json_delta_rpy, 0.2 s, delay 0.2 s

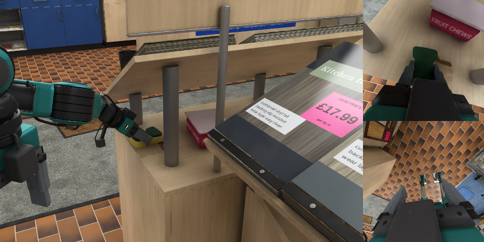R 431 51 238, 0 0 -100, 0 -100 0, 94. L 309 705 24, 44 58 -68, 80 -61 0, 46. Camera 762 -224 554, -30 86 -42, 94 33 0

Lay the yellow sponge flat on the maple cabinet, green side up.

{"right": {"position": {"x": 0.0, "y": -0.1, "z": 0.0}}, "left": {"position": {"x": 19.5, "y": -17.6, "z": 0.0}, "rotation": {"roll": -0.1, "pitch": -0.1, "yaw": -0.6}, "grip": 0.47}}
